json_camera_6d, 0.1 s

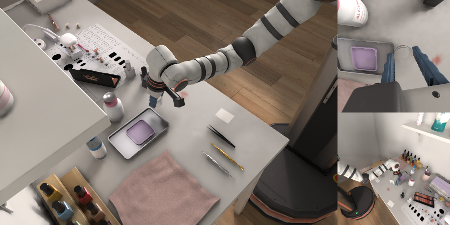R -50 -32 878, -15 49 86, 44 -75 50, 42. Camera 1477, -7 -59 -81
{"arm": {"position": [-0.050, -0.032, 0.878], "rotation": [-0.886, -0.452, 0.099, 0.438, -0.747, 0.500], "gripper": 0.042}}

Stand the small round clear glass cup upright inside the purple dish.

{"arm": {"position": [-0.071, 0.007, 0.852], "rotation": [-0.956, -0.293, -0.032, 0.225, -0.796, 0.562], "gripper": 0.034}}
